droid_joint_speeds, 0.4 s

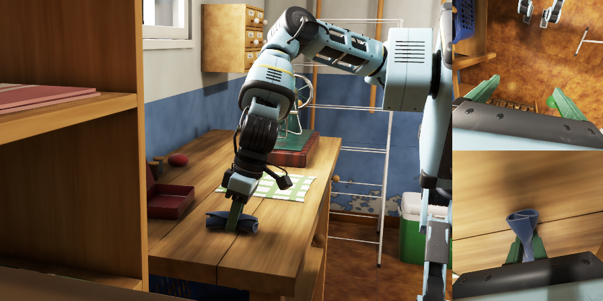R joints -23 126 6 86 106 -46 103, 477 -594 14, 1 -25 -97, 100 3 1, 18. L joints 136 11 -84 96 108 -97 87, 432 -14 260, 0 0 -100, 0 100 0, 110. Torso joints 373. Camera 1416 -333 405, -93 -28 -23, -29 96 1

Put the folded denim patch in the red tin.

[0.12, -0.02, -0.03, 0.03, 0.00, -0.08, -0.03, 0.84, 0.00, 0.00, 0.00, 0.00, 0.00, 0.00, 0.00, 0.00, 0.000]
